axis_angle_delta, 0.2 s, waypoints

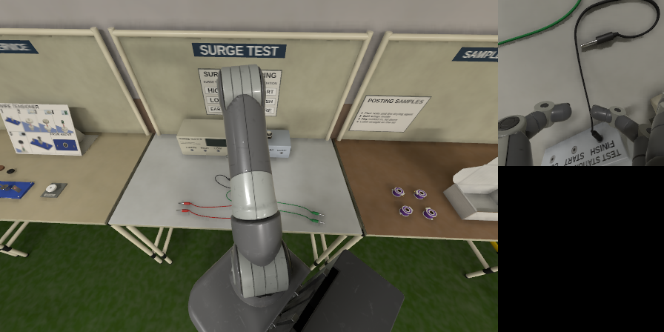R 490 -384 79, 3 -16 -99, 100 7 2, 27, tips 0 -26 158, 30 123 159, 0 24 160, -30 125 157. Base. Head -45 50. Camera -6 102 895, 46 -45 -77, -71 -71 0

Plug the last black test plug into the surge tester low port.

position: 1.6 3.6 -0.4; rotation: 0.03 0.00 -1.00 20.1; gripper: 2.6; thumb: 0.0 0.0 0.0; index: 0.0 0.2 -0.2; middle: 0.0 0.0 0.0; ring: 0.0 0.0 0.0
base: 0.0 0.0 0.0
head: 0.1 0.0
